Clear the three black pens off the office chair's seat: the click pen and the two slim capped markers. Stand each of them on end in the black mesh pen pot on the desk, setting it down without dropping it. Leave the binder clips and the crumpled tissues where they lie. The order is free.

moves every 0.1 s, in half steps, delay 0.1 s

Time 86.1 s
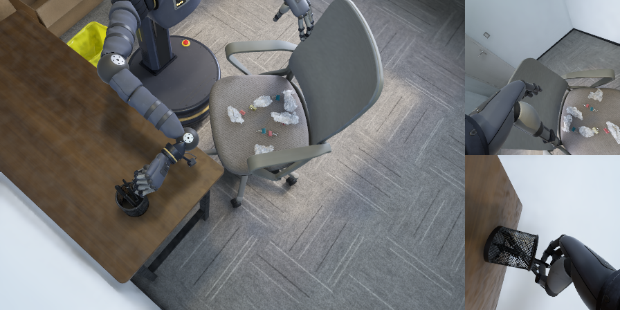C567 R438770336407533485509479403000t518535606i519555607m506545563r490543556l478542551e422734416 L562733466500600500422500562096t515512623i521394624m504394625r487393622l472396602e562732545

R500506500
R500506500
R500500500
hold
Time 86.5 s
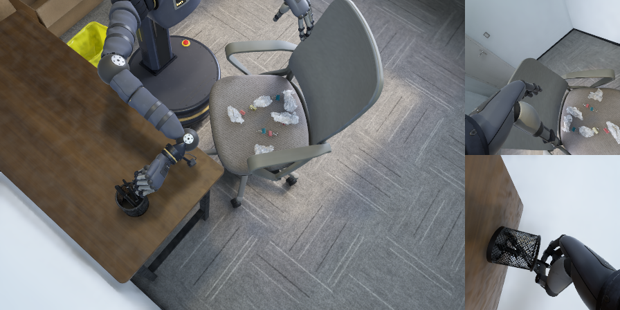C567 R438771336407533485509479403000t517535606i519555607m506545563r490543556l478542551e422734416 L562733467500600500422500562096t515512623i521394624m504394625r487393622l472396602e562732545

hold
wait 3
R499500502t500503499i501495497
R498500506t500501500i500498499
R498500506t500499500i500501500
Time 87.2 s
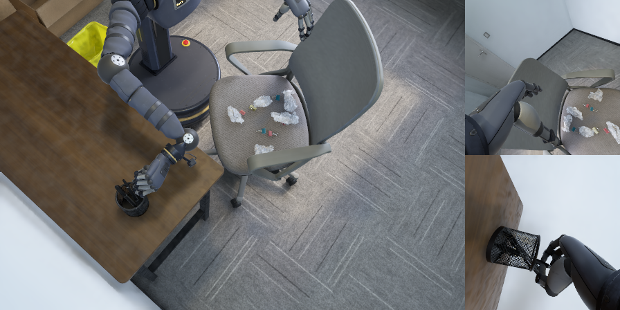C567 R438771336407533485509479403000t517535606i519555607m506545563r490543556l478542551e422734416 L562733467500600500422500562096t515512623i521394624m504394625r487393622l472396602e562732545

R498498506t500498500i500502500
R499492504t500496501i500503500
R501482502t500499500i500500499
R506468502t500498500i499504500m500500502r500499502l500499501
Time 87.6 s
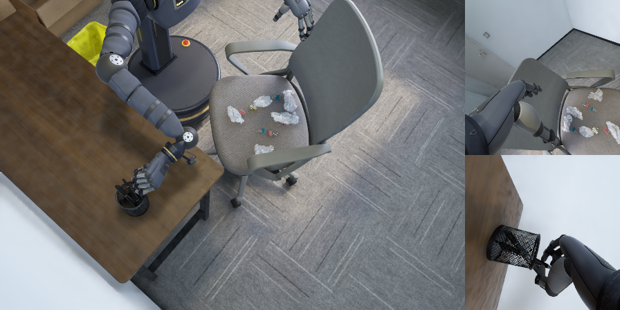C567 R438770337407533485509479403003t517533606i519557608m506545563r490543556l478542551e421734416 L562733466500600500422500562096t515512623i521394624m504394625r487393622l472396602e562732545

R512456503t499491500i498512500m500499506r501497503l500500503
R522442502t499489501i498516500m500498507r500498506l500499504
R531432502t499490501m500499507r500499504l501498506
R543426503t500495500m500500506r500500503
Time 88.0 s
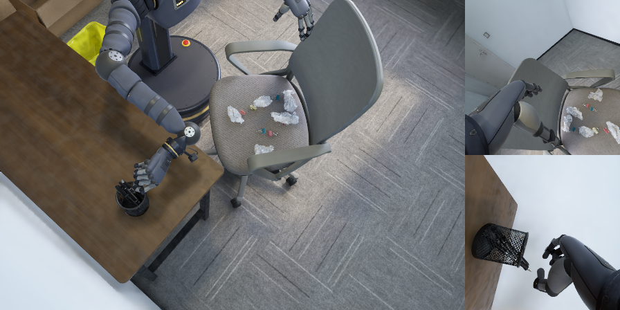C567 R441762338407533485509479403016t517525607i517568608m506544568r490540559l478542553e422730417 L562733467500600500422500562096t515512623i521394624m504394625r487393622l472396602e562732545

R550428507r500501504l501499502
R554436508r500500504l500500502
R552444508m500500501r500501503
R546456504r500500502
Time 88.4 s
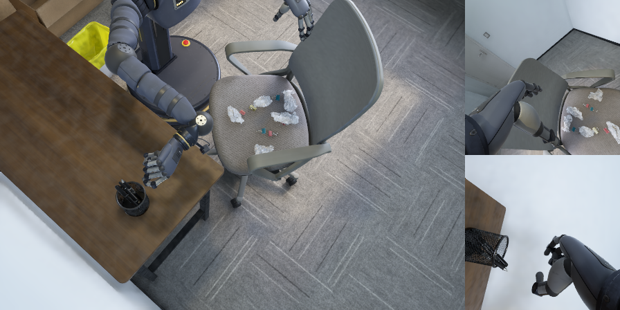C567 R451747339407533485509479403024t517520607i516574607m506544573r490540564l478540558e431725419 L562733467500600500422500562096t515512623i521394624m504394625r487393622l472396602e562732545

R540468505
R528480504l501499501
R518486501
hold
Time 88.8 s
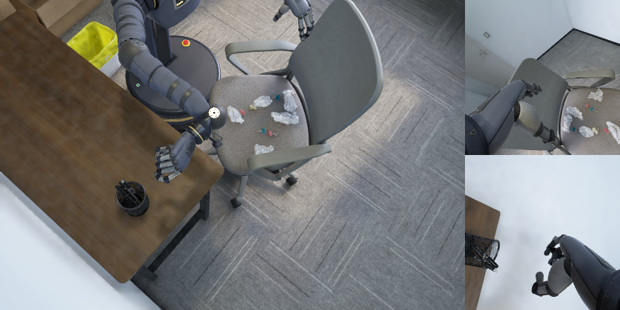C567 R459739340407533485509479403024t517520607i516574607m506543574r490540566l478540559e440723421 L562733467500600500422500562096t515512623i521394624m504394625r487393622l472396602e562732545

hold
R500500500
hold
hold
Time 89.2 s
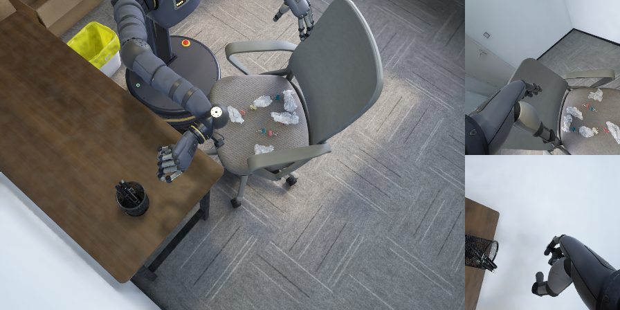C567 R460738340407533485509479403024t517520607i516574607m506543574r490540566l479539560e441723422 L562733467500600500422500562096t515512623i521394624m504394625r487393622l472396602e562732545

hold
hold
hold
hold
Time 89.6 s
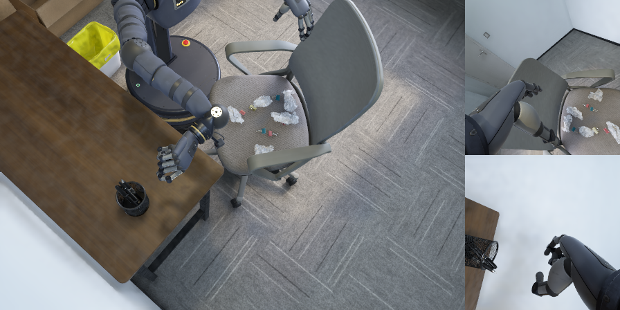C567 R460738340407533485509479403024t517520607i516574607m506543574r490540566l479539560e441723422 L562733467500600500422500562096t515512623i521394624m504394625r487393622l472396602e562732545

hold
hold
hold
hold
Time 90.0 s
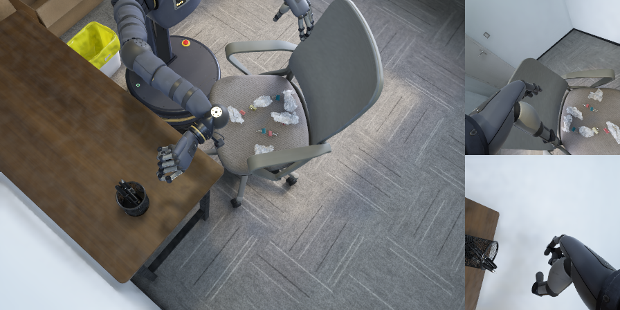C567 R460738340407533485509479403024t517520607i516574607m506543574r490540566l479539560e441723422 L562733467500600500422500562096t515512623i521394624m504394625r487393622l472396602e562732545

done
